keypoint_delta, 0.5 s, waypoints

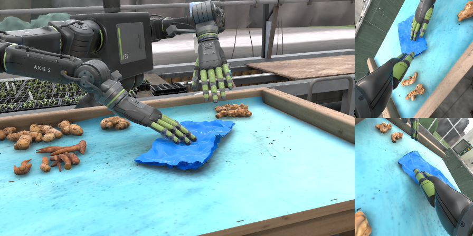R -77 301 705, 9 100 1, 99 -8 -14, 29, tips 56 104 74, 27 142 99, 5 155 100, -18 143 99, -40 123 85. L 85 205 890, 13 97 20, 4 -21 98, 30, tips 54 -102 77, 26 -142 99, 4 -154 102, -17 -143 100, -39 -123 85. Camera 1181, -1 31 95, 100 5 0

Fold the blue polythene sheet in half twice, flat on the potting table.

R501501500503500500494501501t500500500i500500500m500499501r500499501l500500500 L526545463498504497497502487t500501501i500500500m500500500r500500500l500501501
